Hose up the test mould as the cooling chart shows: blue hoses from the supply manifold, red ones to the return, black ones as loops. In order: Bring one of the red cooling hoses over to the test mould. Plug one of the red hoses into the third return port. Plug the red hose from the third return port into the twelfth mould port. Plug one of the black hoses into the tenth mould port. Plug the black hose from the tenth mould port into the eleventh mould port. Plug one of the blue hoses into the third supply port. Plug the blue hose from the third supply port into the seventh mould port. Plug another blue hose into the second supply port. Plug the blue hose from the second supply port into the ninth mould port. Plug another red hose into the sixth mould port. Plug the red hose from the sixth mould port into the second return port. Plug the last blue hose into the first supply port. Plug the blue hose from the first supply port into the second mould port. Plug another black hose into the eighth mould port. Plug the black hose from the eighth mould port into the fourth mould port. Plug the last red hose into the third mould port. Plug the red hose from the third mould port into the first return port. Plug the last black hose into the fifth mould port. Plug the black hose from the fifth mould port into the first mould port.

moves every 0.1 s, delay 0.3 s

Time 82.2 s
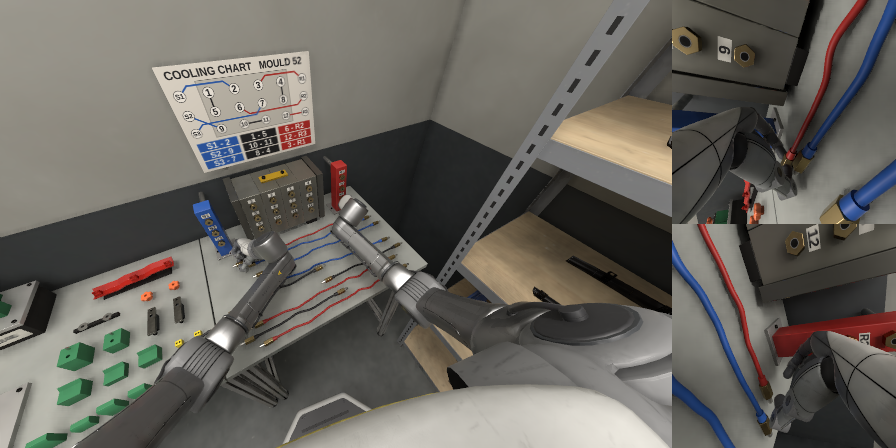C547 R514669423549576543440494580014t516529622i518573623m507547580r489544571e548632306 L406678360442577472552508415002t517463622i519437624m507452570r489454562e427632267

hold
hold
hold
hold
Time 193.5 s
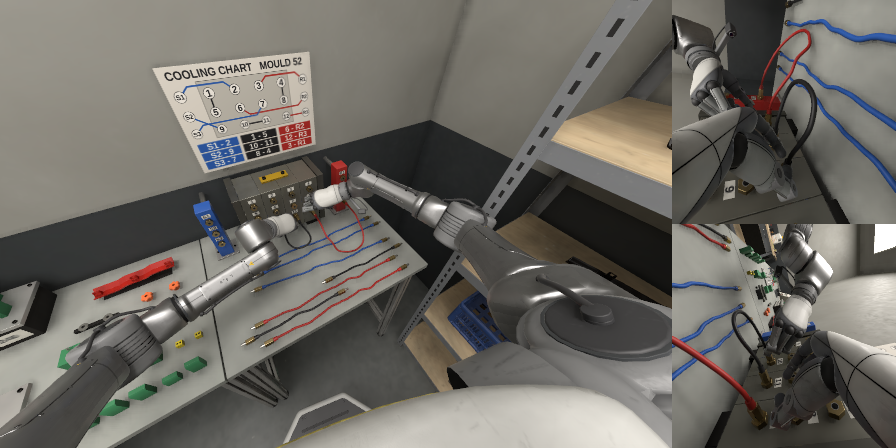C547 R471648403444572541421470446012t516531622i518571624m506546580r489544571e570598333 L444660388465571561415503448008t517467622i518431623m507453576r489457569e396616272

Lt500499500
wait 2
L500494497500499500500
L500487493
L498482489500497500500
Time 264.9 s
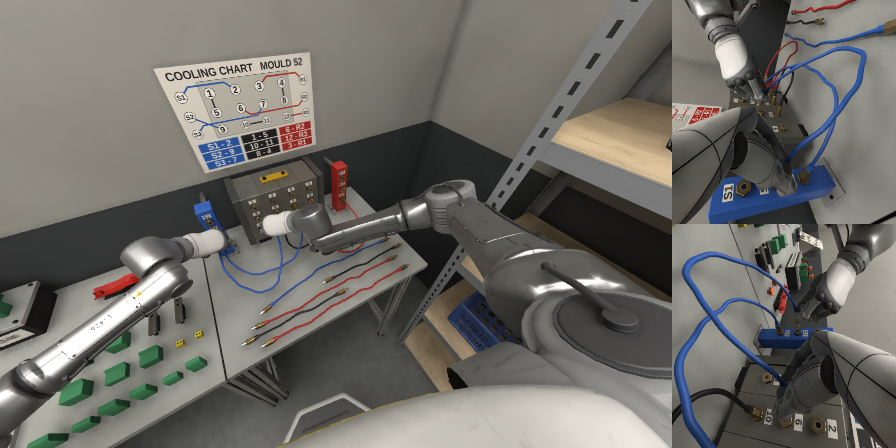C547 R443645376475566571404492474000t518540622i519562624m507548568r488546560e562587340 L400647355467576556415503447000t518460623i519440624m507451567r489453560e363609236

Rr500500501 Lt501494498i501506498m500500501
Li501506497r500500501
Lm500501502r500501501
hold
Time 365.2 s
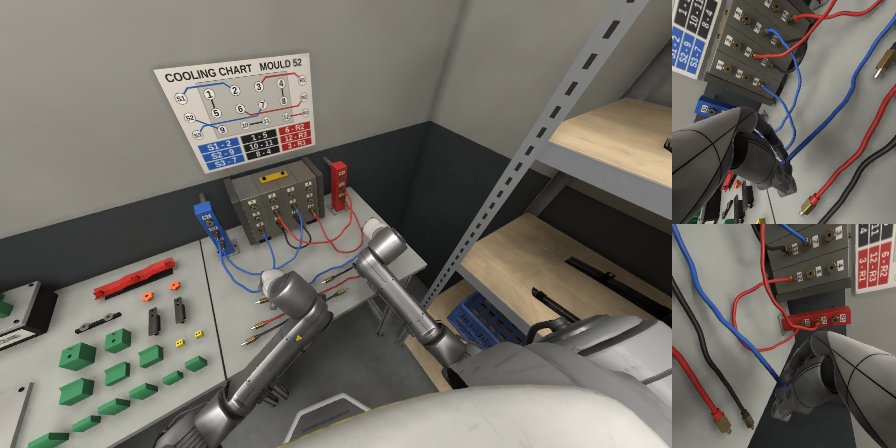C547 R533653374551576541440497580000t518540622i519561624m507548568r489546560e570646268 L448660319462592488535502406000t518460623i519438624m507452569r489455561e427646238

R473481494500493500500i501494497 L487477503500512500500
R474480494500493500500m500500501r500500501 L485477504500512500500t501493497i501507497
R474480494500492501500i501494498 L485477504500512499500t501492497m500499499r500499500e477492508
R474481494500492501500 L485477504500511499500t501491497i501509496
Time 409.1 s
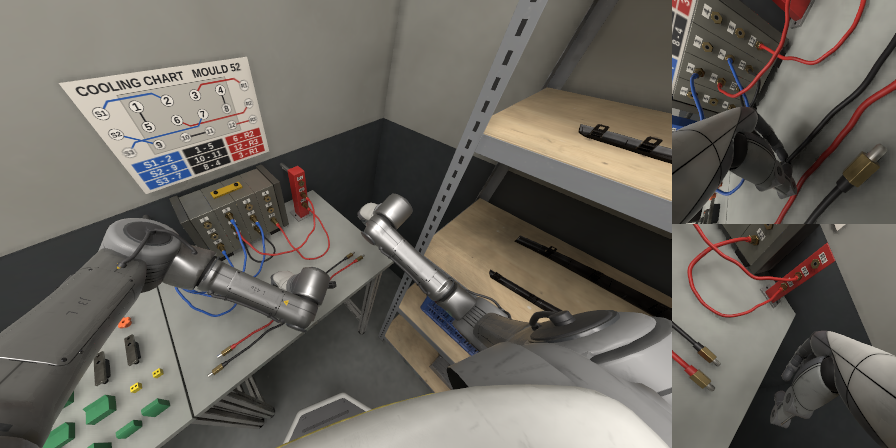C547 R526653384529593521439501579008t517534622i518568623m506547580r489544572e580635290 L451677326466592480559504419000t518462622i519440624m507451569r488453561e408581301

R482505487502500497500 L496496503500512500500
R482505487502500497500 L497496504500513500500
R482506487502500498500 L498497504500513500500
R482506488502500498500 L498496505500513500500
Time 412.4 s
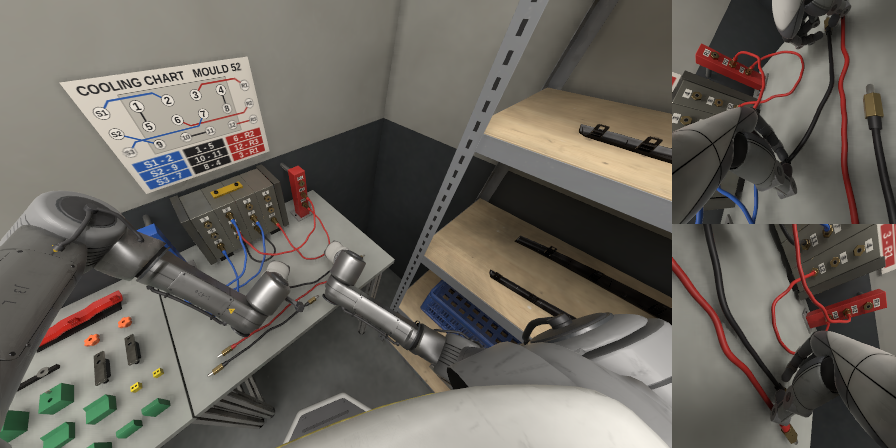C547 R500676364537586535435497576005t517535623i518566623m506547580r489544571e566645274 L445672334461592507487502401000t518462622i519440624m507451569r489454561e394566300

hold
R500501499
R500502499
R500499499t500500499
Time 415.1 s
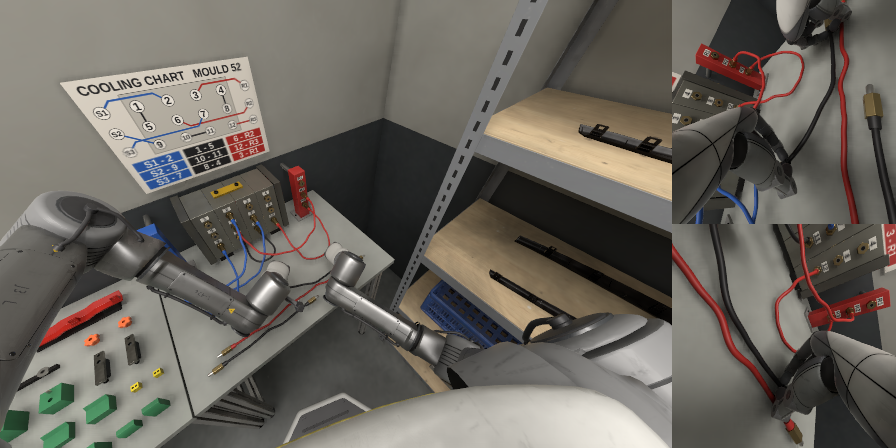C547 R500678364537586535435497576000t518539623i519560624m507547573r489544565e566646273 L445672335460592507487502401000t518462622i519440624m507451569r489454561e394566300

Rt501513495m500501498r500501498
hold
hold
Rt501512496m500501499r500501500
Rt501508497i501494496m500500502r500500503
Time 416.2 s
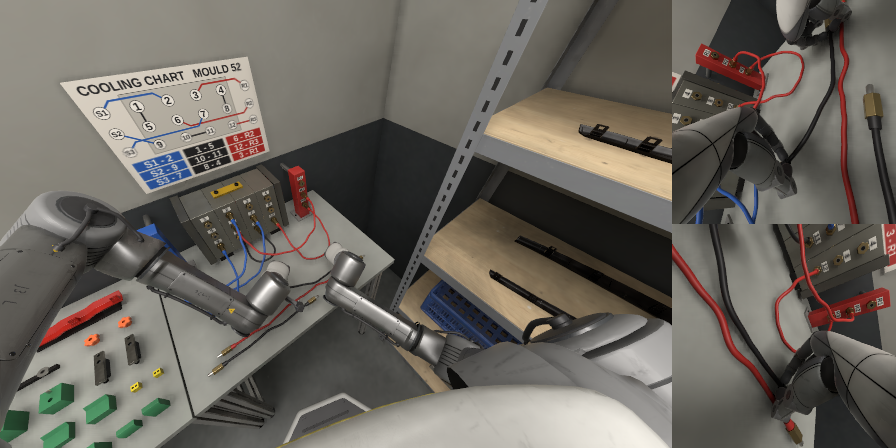C547 R500678364537586535435497576000t518539622i519562624m507547574r489544567e566646273 L445672335460592507487502401000t518462622i519440624m507451569r489454561e394566300

R502499500i500499500
hold
hold
hold
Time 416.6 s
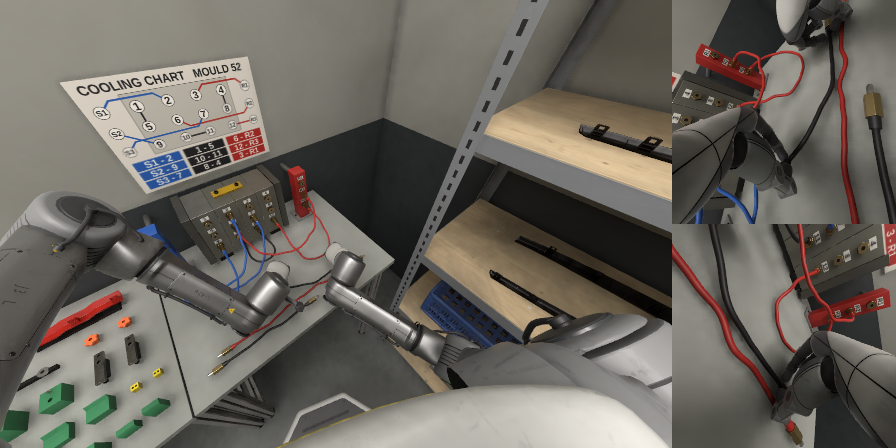C547 R500678364537586535435497576003t517537622i518566624m507547580r489543571e566646273 L445672334461592507487502401000t518462622i519440624m507451569r489454561e394566300

Ri500499500
Rt501504500i501495500
hold
Rt501505500i501495500
R500500500t500501500i500499499
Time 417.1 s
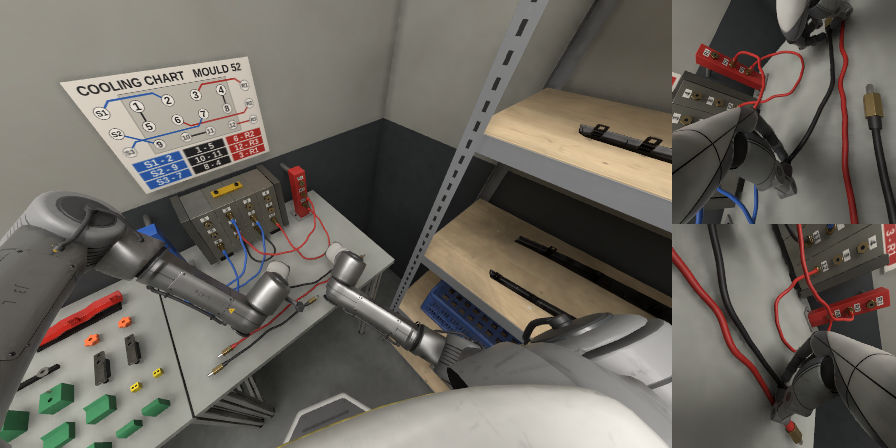C547 R500678364537586535435497576004t517536622i518565624m507547580r489544571e566646273 L445672334461592507487502401000t518462622i519440624m507451569r489454561e394566300

Rt501505498i501494497m500500499r500500499
Rt501510496i501490495m500500497r500500497
Rt501512496i502488495m500500496
R500500499t501512496r500500497
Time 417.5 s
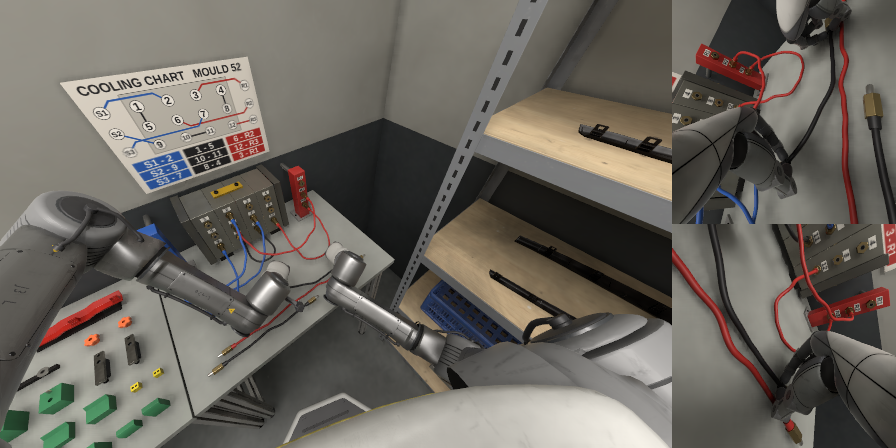C547 R500678364537586535435497576000t518538623i519562624m507547580r489544571e566646274 L445672335460592507487502401000t518462622i519440624m507451569r489454561e394566300

Rt501512496m500500497r500500497
Rt501512496m500500497r500500497
Rt501512496m500500497r500500497
Rt501512495m500500497r500501497
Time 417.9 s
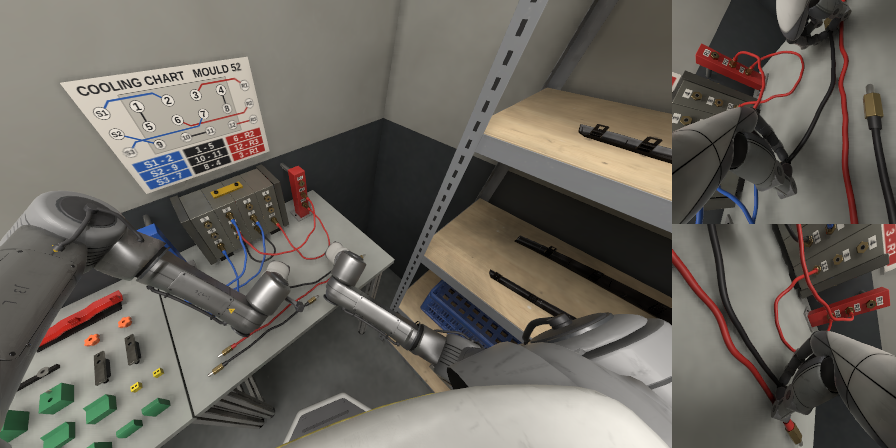C547 R500678364537586535435497576000t518539622i520560624m507547576r489544568e566646274 L445672335461592507487502401000t518462622i519440624m507451569r489454561e394566300

Rt501512495i501489494m500500497r500501497
Rt501512495m500500497r500501497
Rt501512496m500501497
hold
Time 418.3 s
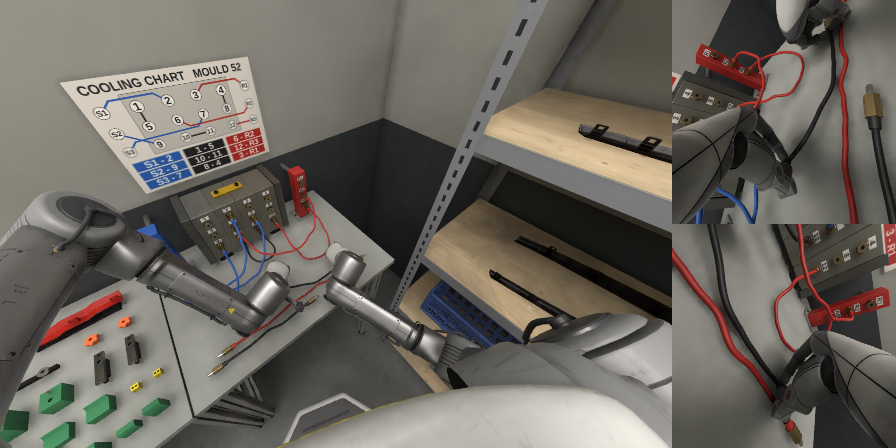C547 R500678364537586535435497576000t518539622i520560624m507547572r489544564e566646274 L445672335461592507487502401000t518462622i519440624m507451569r489454561e394566300

Rt501512496r500502499
hold
hold
hold
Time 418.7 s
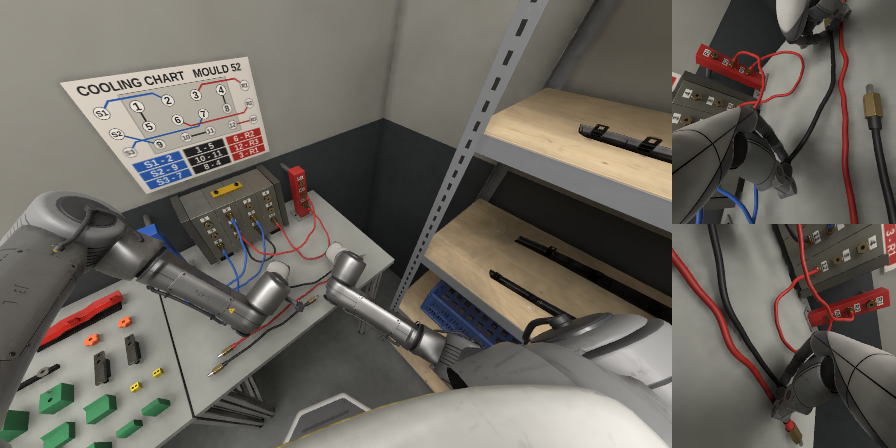C547 R500678364537586535435497576000t518539623i519560624m507548568r489546561e566646274 L445672335461592507487502401000t518462622i519440624m507451569r489454561e394566300

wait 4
R500495499 L500493500
R499490499501499500500 L501487501500501500500
R497483498501498500500t501512495m500501499 L502481502500502500500
R496479496500497500500 L503477503500502500500e499481502
R495476496 L503475503500502500500
R495476496500498499500 L503475503500503500500
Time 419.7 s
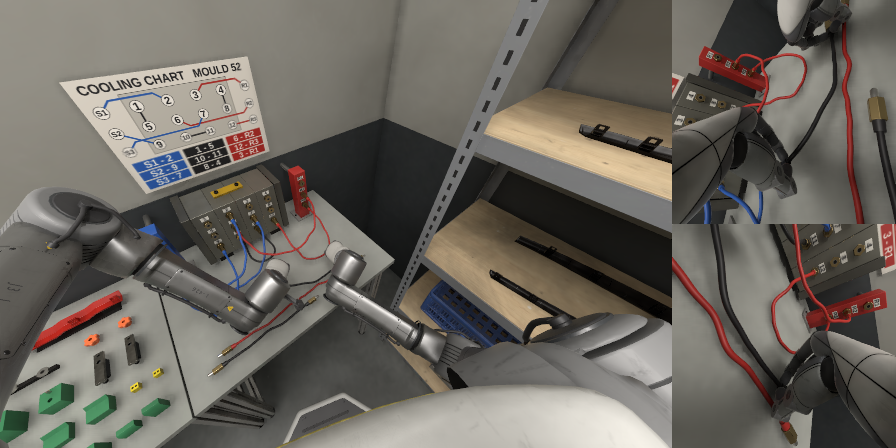C547 R500675364536586535434497575000t518539623i519560624m507548568r489547560e567645274 L446669335461592507486502401000t518462622i519440624m507451569r489454561e394564300

R495476498500497499500 L502476503500503500500e499479501
R495476500500496499500 L501475504
R495477501500496500500 L501477505500503501500
R494476501500495500500 L502478507500504501500
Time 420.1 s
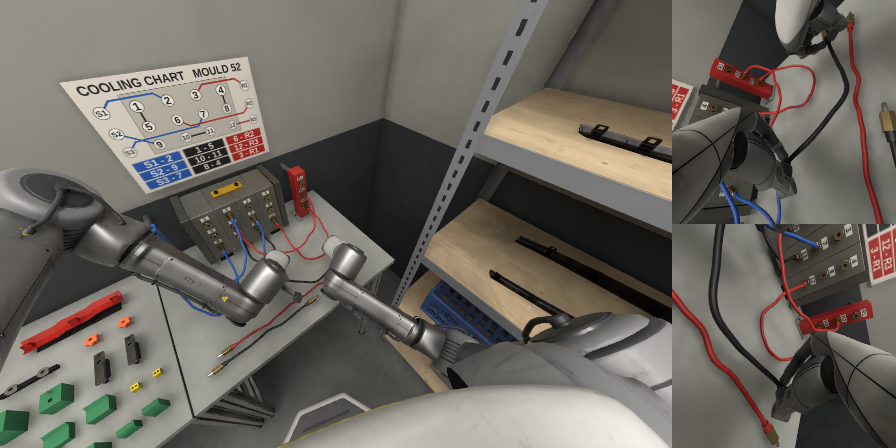C547 R498666363536586537431497573000t518539623i519560624m507549567r489547560e566645276 L447659337461592509483502401000t518462622i519440624m507451569r489454561e392556300

R494476501500495499500 L502480511501504500500
R494476502500495499500 L503482514500504500500e501483500
R494477503501495499500 L503484517500505500500
R495477502501495499500 L503484519500505500500
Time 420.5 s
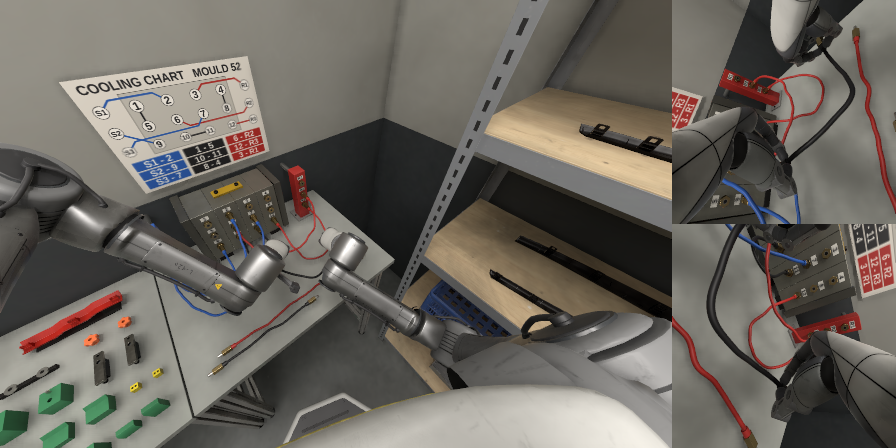C547 R496656364533586539426498568000t518539623i519560624m507549567r489547560e566643281 L447650340461591510478502402000t518462622i519440624m507451569r489454561e392547300

R495477502500495499500 L502485519500505500500e501486499
R494476502500495500500 L501484519500505499500
R493476503500495500500 L501485519501506499500t500493498i501506497r500499500
R493476502500495499500 L501485520501506500500t501494498
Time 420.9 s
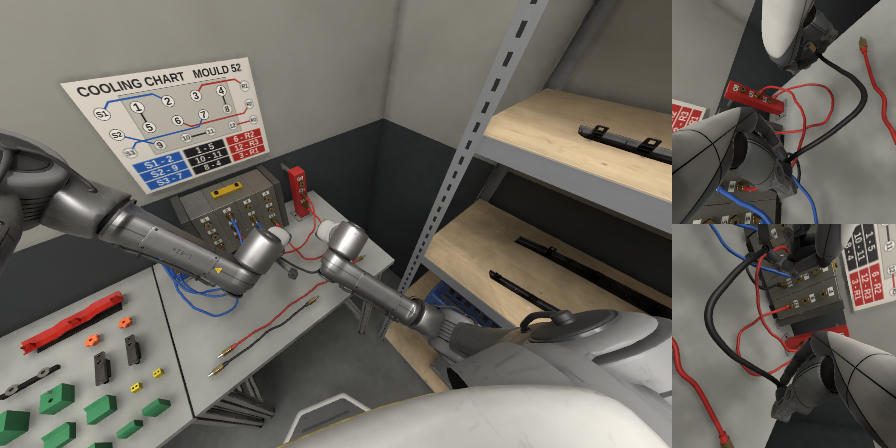C547 R493648365532585542422498562000t518539623i519560624m507549567r489547560e565641287 L448644347461591513472502404000t518462622i519440624m507451569r489454561e392541300

R494477502500495499500 L502485519500506500500t500493498i501507497e504488500
R494478502500495500500 L502485518500505500500t501492497i502508496m500500499
R495480502500496500500 L502487516500505500500t501490497i502509496r500500499
R496482502501497500500 L501489513501504500500t501489496i502510495
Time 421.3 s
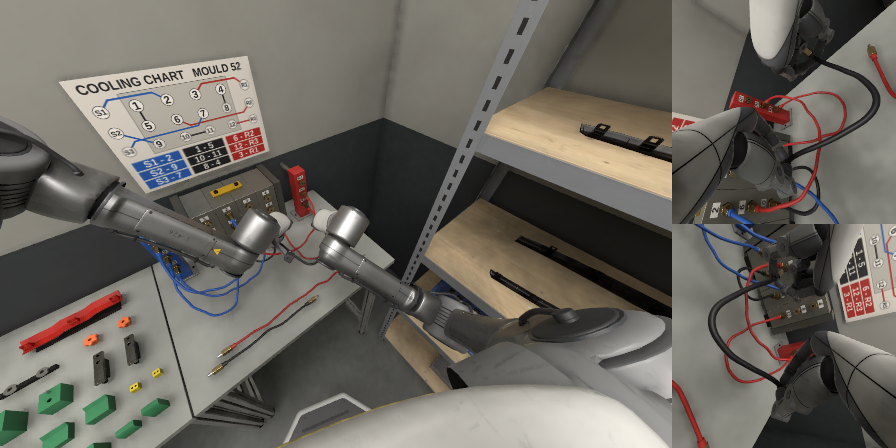C547 R491638366529585544417499556000t518539623i519560624m507549567r489547560e564638294 L449638356463591516464502407000t518462622i519440624m507451569r488453561e392535299

R497486501500497499500 L501492509501503499500t501488496i501511494
R497490500 L500493506500502499500t501489496i501510495
R498494499500499500500 L500496503t500493498i501507497
Lt500494498i501506497
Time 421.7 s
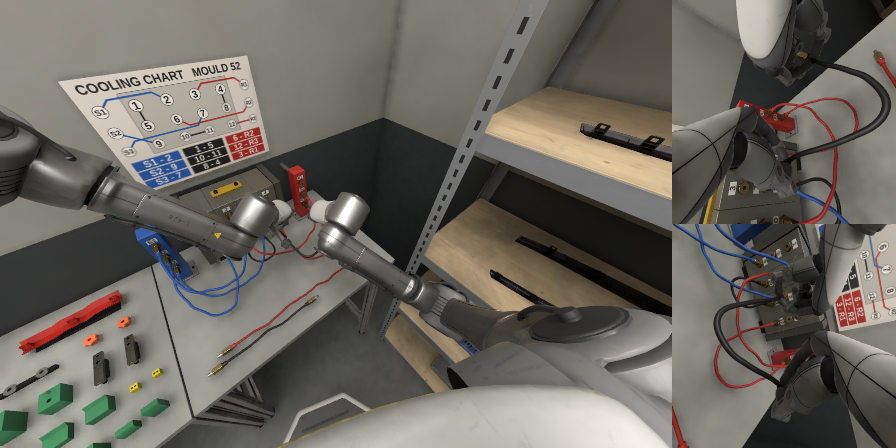C547 R489630368527584547414499552000t518539623i519560624m507549567r489547560e562635299 L449633362464591519458502409000t518461622i520440624m507451568r489453560e394531299

L501499499501500500500
Lm500500501r500500501
hold
hold
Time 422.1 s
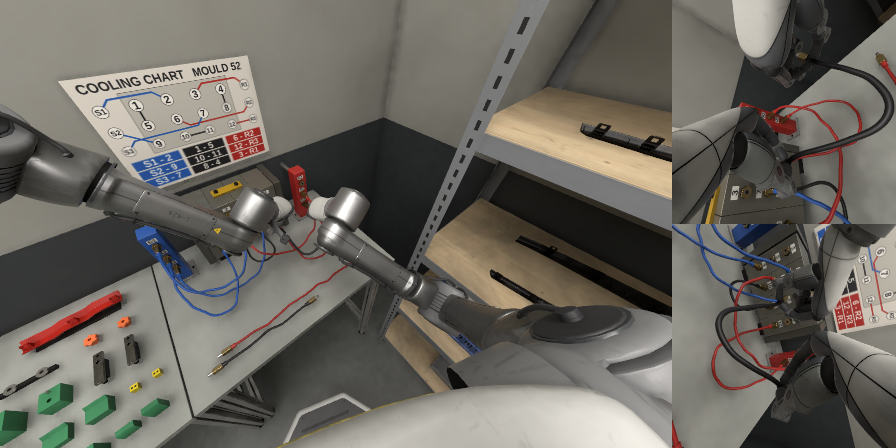C547 R488628368526584547414499550000t518539623i519560624m507549567r489547560e561634301 L450632364464592519457502410000t518461623i519440624m507451568r489453560e394530298

R500500501501499500500
R500503505501497500500
R500507512502493501500e504500495 L500499498
R501511519503489502500e503504490
R502514525503486503500e502506489
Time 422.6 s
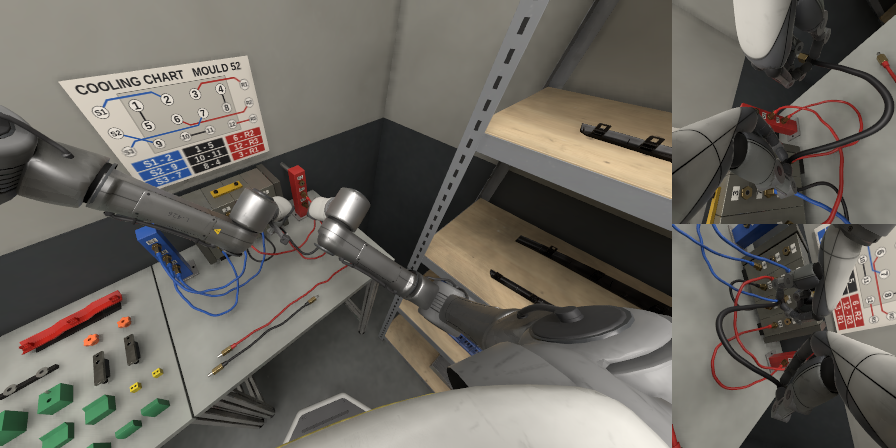C547 R488629368526584547413499549000t518539623i519560624m507549567r489547560e562634301 L450632364464591520457503410000t518461623i519440624m507452569r488453561e394530298

R501515528504483504500e500506491
R501514529504480505500e497504493
R500513528505478505500e495502498
R498511526504477505500e492499504
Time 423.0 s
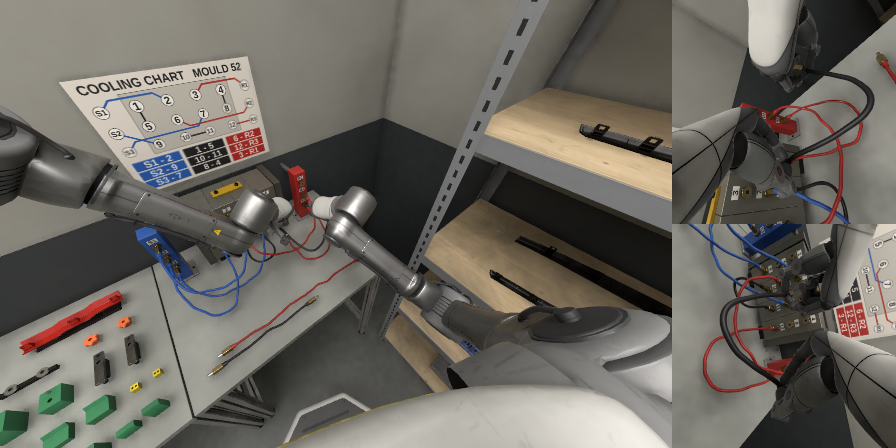C547 R488634377516583553406496535000t518539623i519560624m507549567r489547560e563635298 L450632364464591520457503410000t518461623i519440624m507452569r488453561e393531299

R495509524504475506500e488495510
R492505523503474507500e484491517
R489502522503472507500e481486525
R484498520502471507500e476480534
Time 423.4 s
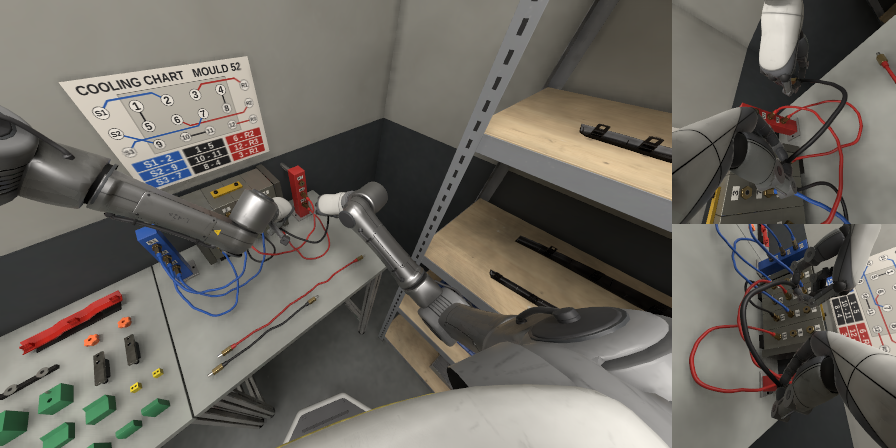C547 R487640389493581559401488504000t518539623i519560624m507549567r489547560e562636297 L450632364464591520457503410000t518461623i519440624m507452569r488453561e393531298

R480492518501471508500e474473539
R478487515500474508500e474468541
R478482512500479507500
R480480509500484505500
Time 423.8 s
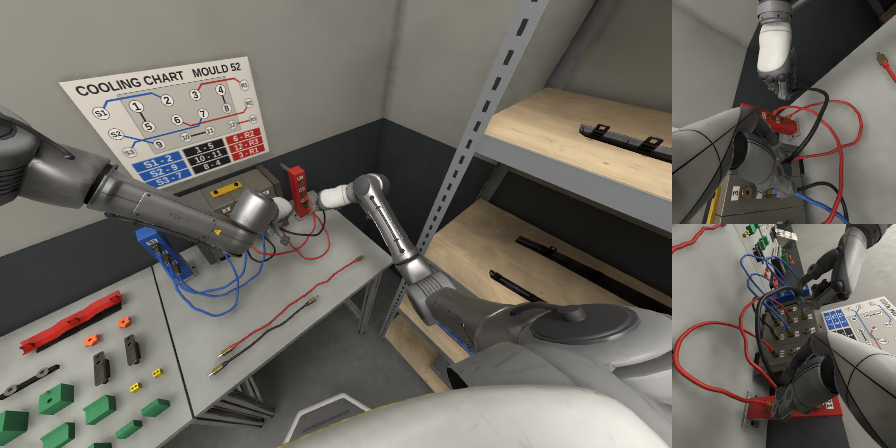C547 R481641398462576552409479465000t518539622i519560624m507549567r489547560e554631306 L450632364464591520457503410000t518461623i519440624m507452569r488453561e393531298

R483479507499488504500
R486481505499491503500
R490485503499494502500
R494491501500497501500
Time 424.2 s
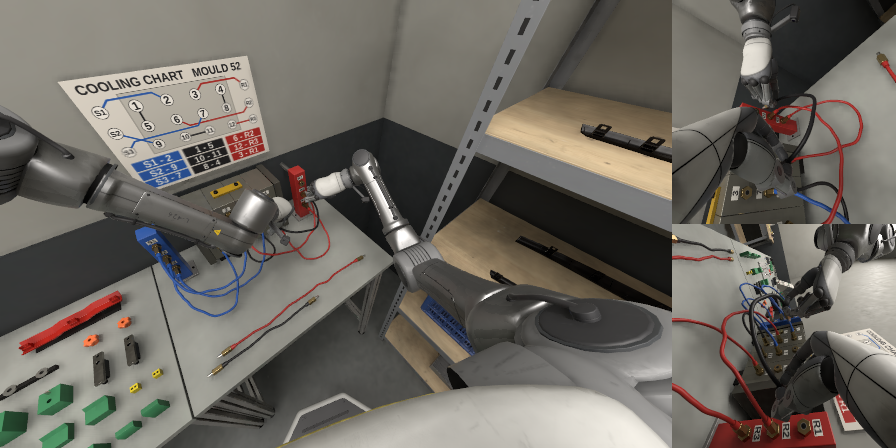C547 R472634402442572539425471441000t518539622i519560624m507549567r489547560e546619320 L450632364464591520457503410000t518461623i519440624m507452569r488453561e394530298

hold
hold
hold
hold
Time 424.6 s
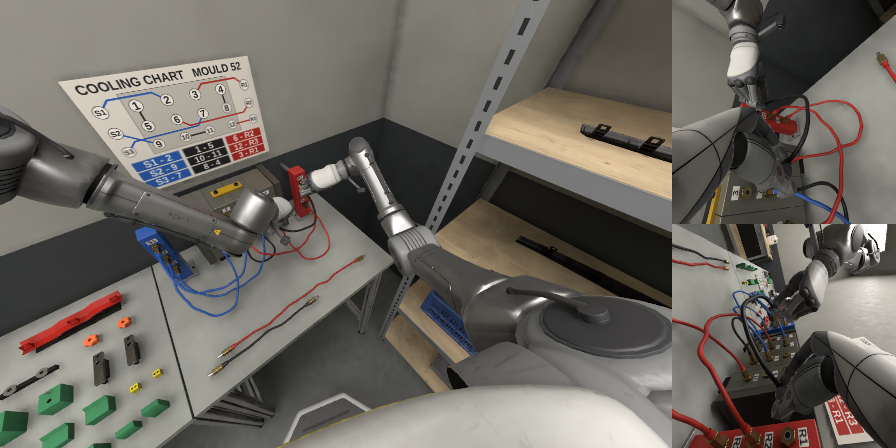C547 R468630404437570533430469435000t518539622i519560624m507549567r489547560e543612326 L450632364464591520457503410000t518461623i519440624m507452569r488453561e394530298

L499501503500503500500
L498504508500506500500
L498506513500509500500e500507501
L498508515500512500500
L498508517500513500500t501492498i502507497
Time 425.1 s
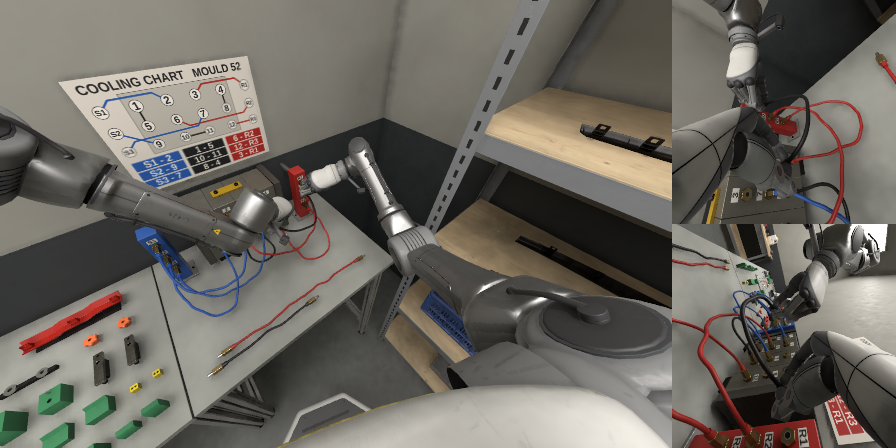C547 R468630404437570533430469436000t518539622i519560624m507549567r489547560e542612326 L450633365465591520455502411000t518461623i519440624m507452569r488453561e393531298

L497508517500513500500t501491497i502508496m500500499
L496508517500512499500t501490496i502509495r500500499
L496509516500511499500t501489496i501511495
L496510515501510499500t501488495i501512494
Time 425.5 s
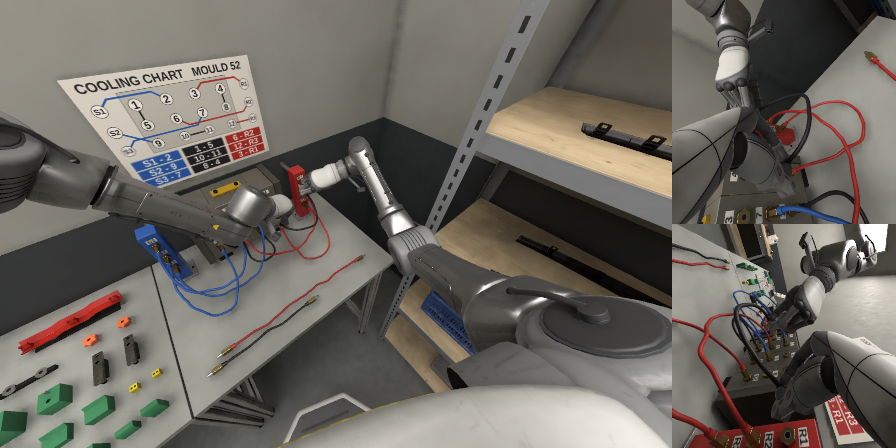C547 R468629404437570534430469436000t518539622i519560624m507549567r489547560e543612326 L449636372468591525441502419000t518461623i520440624m507452569r488453561e393533298

L495511514501508500500t501487495
L494512514500506500500t501487495
L494512514500504500500t501487495
L494511512501503499500
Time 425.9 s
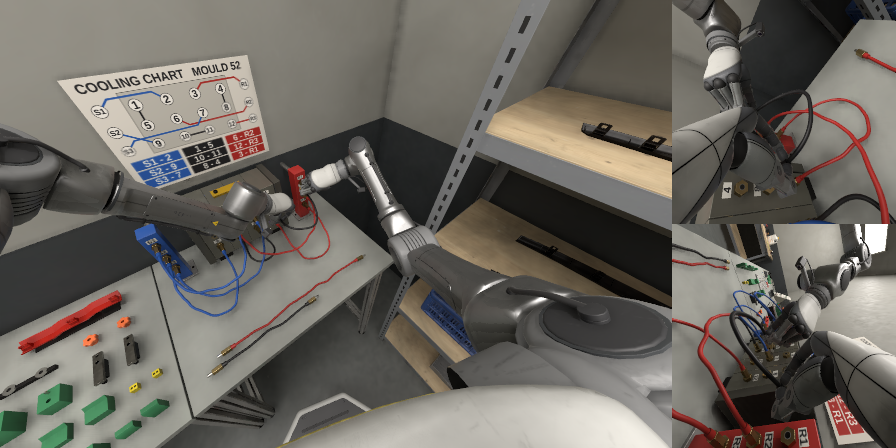C547 R468629404437570534430469436000t518539622i519560624m507549567r489547560e543612326 L447640379473591530429502429000t518461623i519440624m507452568r489453560e392539299

L494508509501503499500
L494506506
L496504504500501500500t501489496i502511495
L499502502500501500500t501492497i502507496
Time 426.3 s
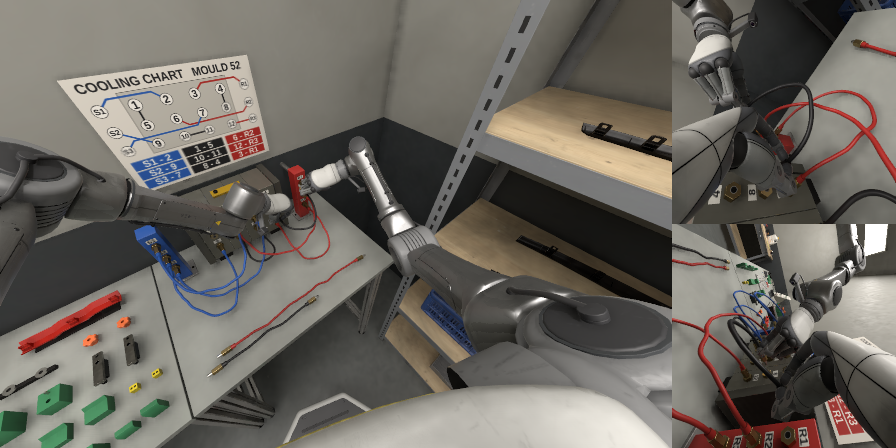C547 R468629404437570534430469436000t518539622i519560624m507549567r489547560e543612326 L445645385475591531425502434000t518461623i519440624m507452568r489453560e393545300

Lt500494498i501506497
Lt501493498
Lt501493498m500500501r500500501
L499499498
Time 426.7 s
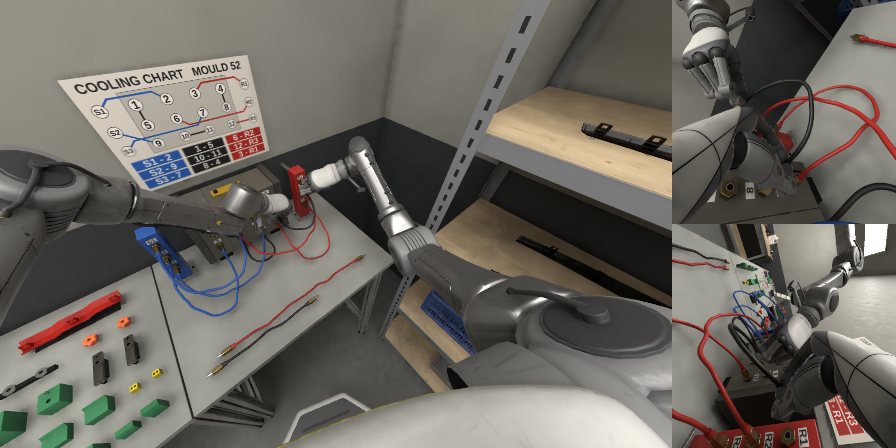C547 R468629404437570534430469436000t518539622i519560624m507549567r489547560e543612326 L444647387475592532424502435000t518461623i519440624m507452568r489453560e393548300

hold
hold
hold
R500497499500500501500
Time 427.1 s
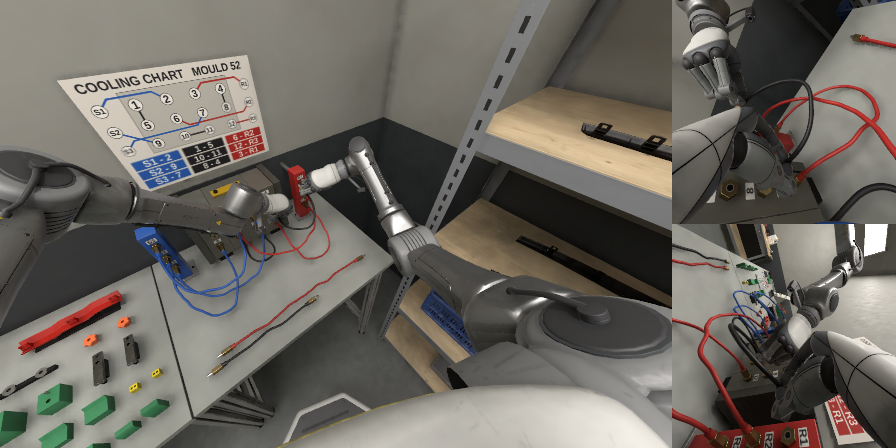C547 R468629404437570533430469436000t518539622i519560624m507549567r489547560e543612326 L443647387475592532424502435000t518461623i519440624m507452568r488453561e393548300

R500496499500500502500
R500494499500501504500
R500493499500501505500
R500491500500501505500
R500490500500501504500
R499491500500501504500
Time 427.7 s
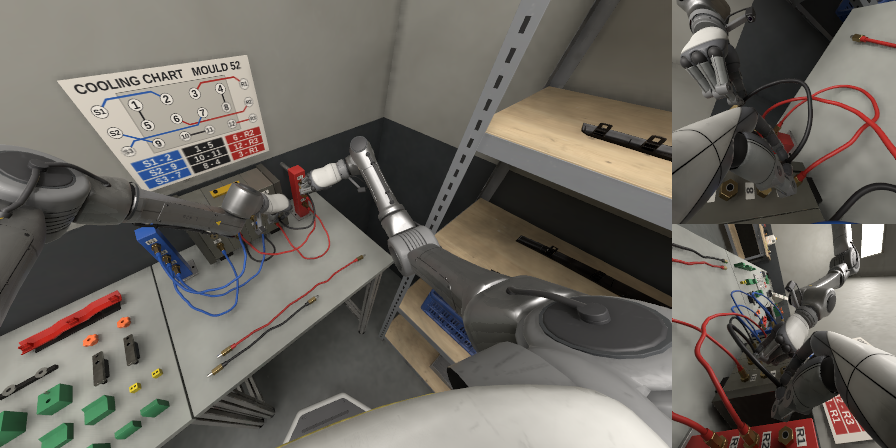C547 R468628404436569534431467436000t518539622i519560624m507549567r489547560e543612326 L443647387475592532424502435000t518461623i519440624m507452568r488453561e393548300

R499494499500500504500
R500495499500500503500
R500496499
R500497499501501501500
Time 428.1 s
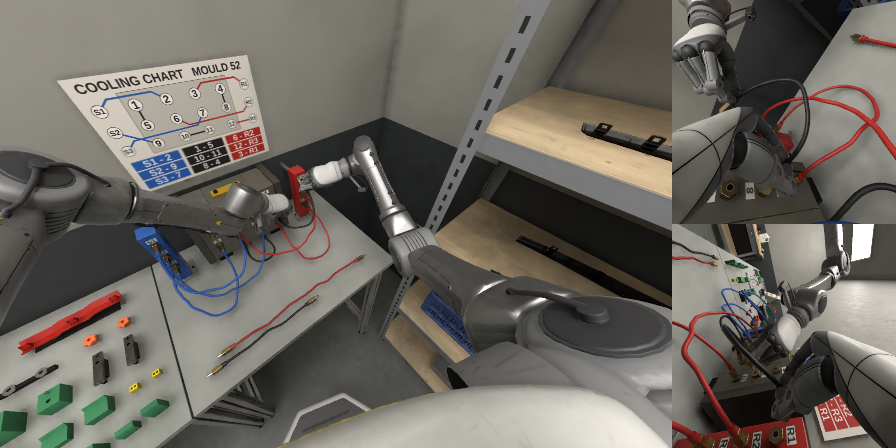C547 R468625404432565534432462437000t518539622i519560624m507549567r489547560e543612326 L443647387475592532424502435000t518461623i519440624m507452568r488453561e393548300

hold
hold
hold
hold
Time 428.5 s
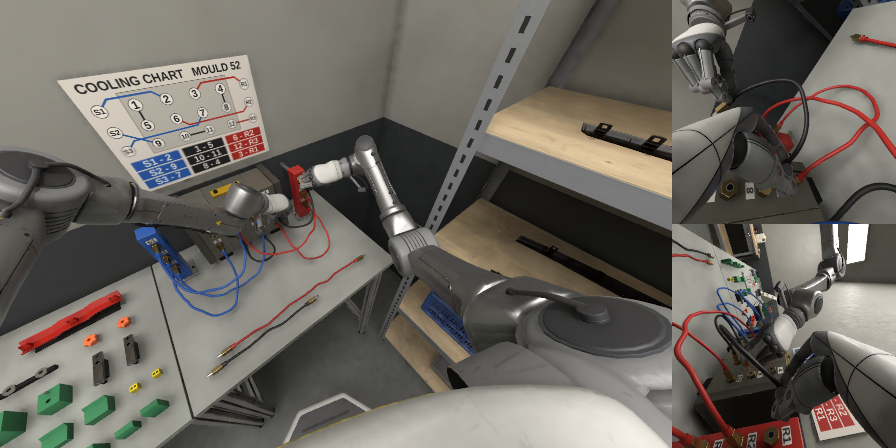C547 R468623405430563535433460437000t518539622i519560624m507549567r489547560e543612326 L443647387475592532424502435000t518461623i519440624m507452568r488453561e393548300

hold
hold
R500498497
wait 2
R499499498
hold
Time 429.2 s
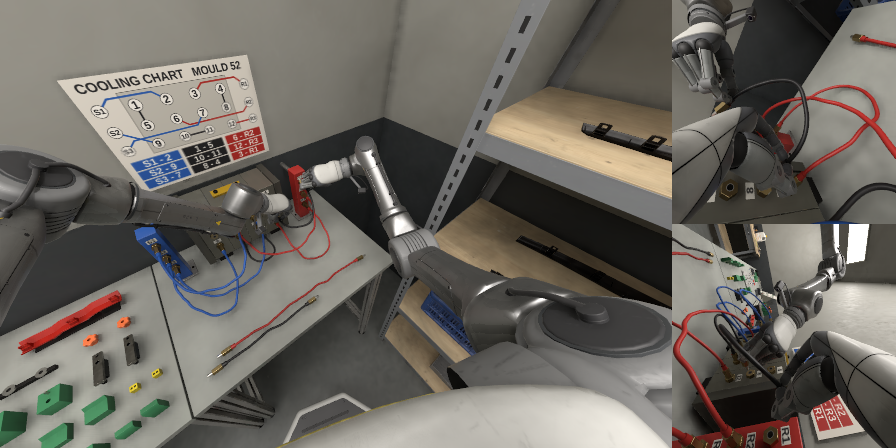C547 R468623405430562535433460437000t518539622i519560624m507549567r489547560e543613325 L443647387475592532424502435000t518461623i519440624m507452568r488453561e393548300

hold
L499498500500498500500
L498497502499497499500
L497497503499496499500
L497497503499496499500
L498497502
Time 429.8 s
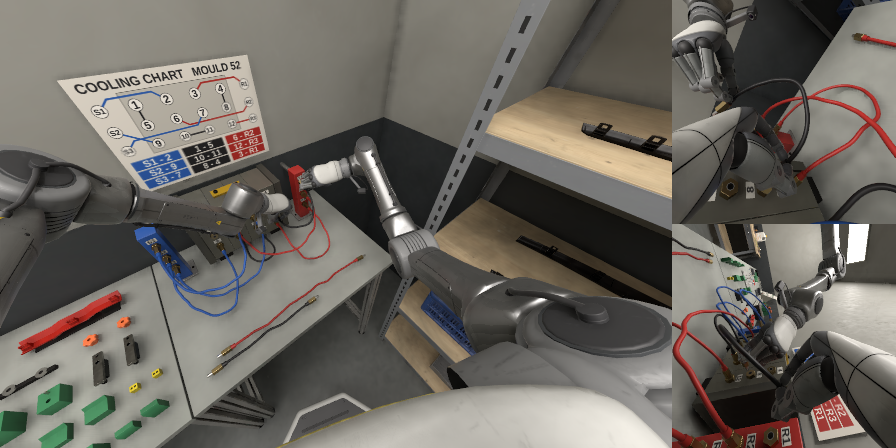C547 R468623404430562535433460437000t518539622i519560624m507549567r489547560e543613325 L443647387475592531425502434000t518461623i519440624m507452568r488453561e393548300

hold
L499499498
hold
hold
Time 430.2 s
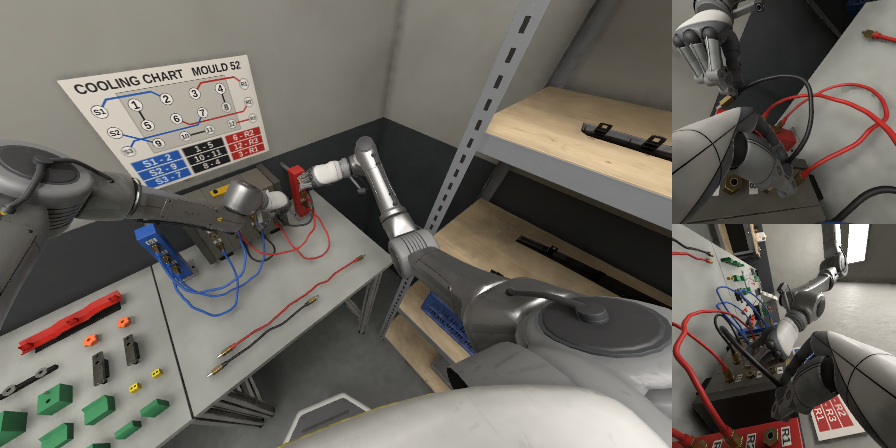C547 R468623404430562535433460437000t518539622i519560624m507549567r489547560e543613325 L442646389475592529428502431000t518461623i519440624m507452568r488453561e395547301

hold
L499499499
hold
L498499500
L498499500
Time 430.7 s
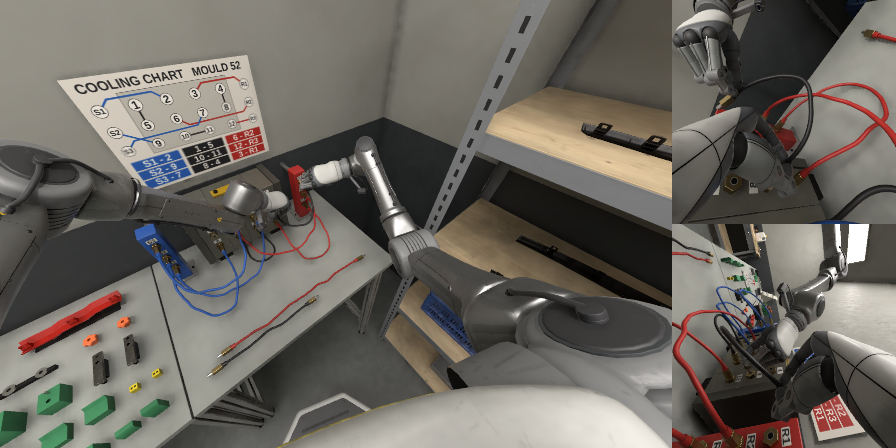C547 R468623404430562535433460437000t518539622i519560624m507549567r489547560e543613325 L442646389475592529428502431000t518461623i519440624m507452568r488453561e395547301

L498499500
hold
L499499499
L499499500
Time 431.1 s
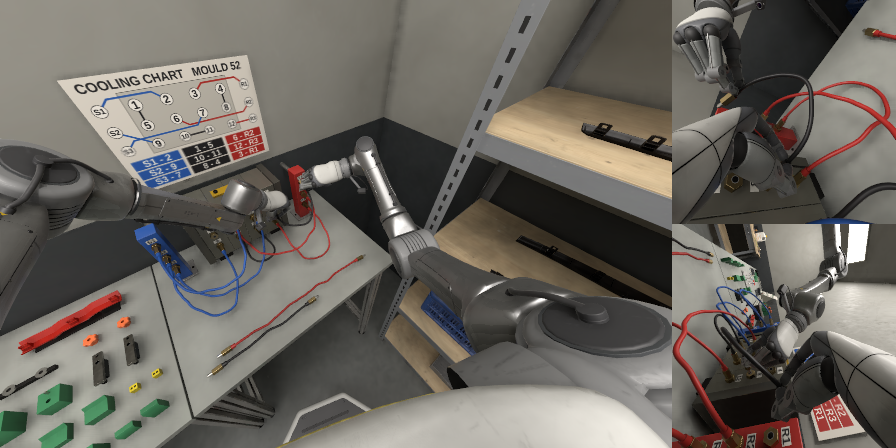C547 R468623404430562535433460437000t518539622i519560624m507549567r489547560e543613325 L441646389475592529428502431000t518461623i519440624m507452568r488453561e395547301

L499499500
L499499500
L498499501
L498499501
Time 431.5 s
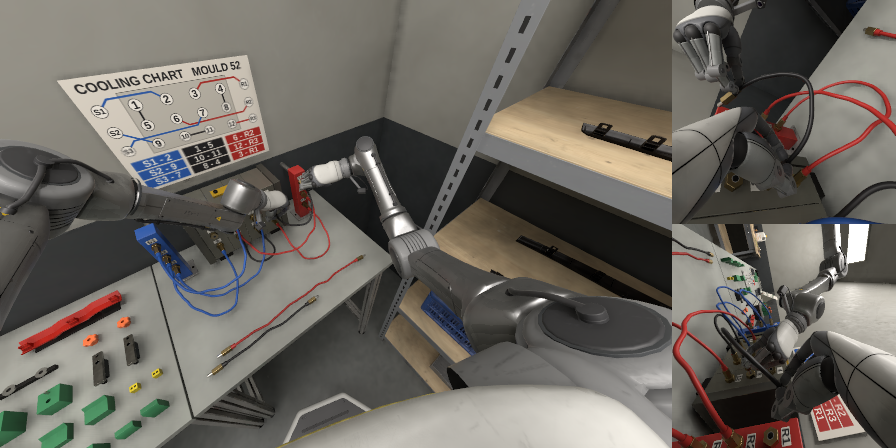C547 R468623404430562535433460437000t518539622i519560624m507549567r489547560e543613325 L441646390475592529428502431000t518461623i519440624m507452568r488453561e395547301

L498498501
L498498501t501492497i502508497
L497498501t501491497i502509496
L500499498t501489496i502511495m500500499r500500499
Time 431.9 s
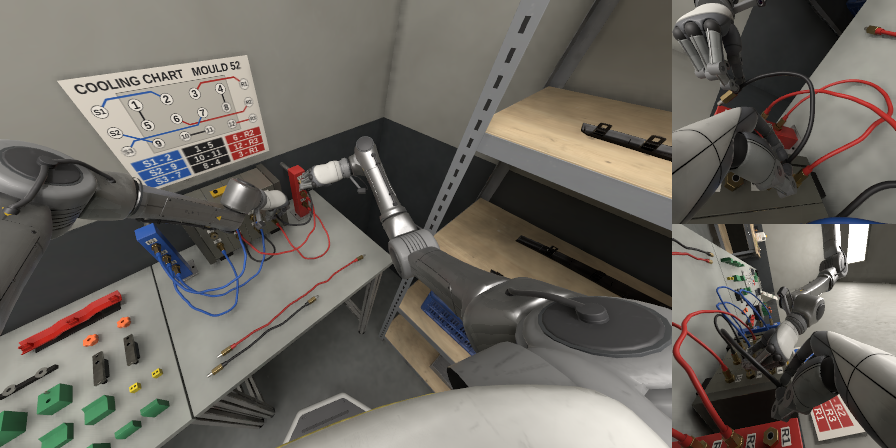C547 R468623405430562535433460437000t518539622i519560624m507549567r489547560e543613325 L441647390475592529428502431000t518461623i519440624m507452568r488453561e395547301

L500499498t501489496
Lt501489496
Lt501489496
hold
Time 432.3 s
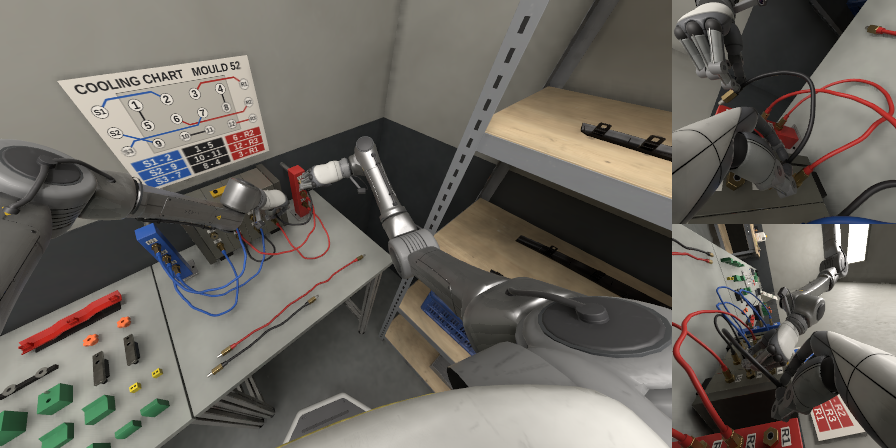C547 R468623405430562535433460437000t518539622i519560624m507549567r489547560e543613325 L441646391475592529428502431000t518461623i520440624m507452568r489453561e395547301

hold
Lt501493497i501506497
L499499499t501493497
L498499500t501493497m500500501
